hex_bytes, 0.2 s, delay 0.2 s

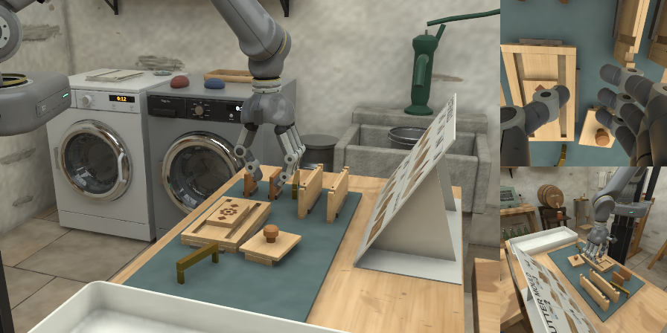R 40 380 1078, 4 100 -2, 94 -4 -35, 33, tips 0 -29 176, 30 27 178, 0 27 178, -30 27 178. Base. Camera 502, 0 32 95, 100 1 0

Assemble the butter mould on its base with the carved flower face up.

99C9BA8157D77F6802D2B8007F980D80081480D80080980D80080980D800800800
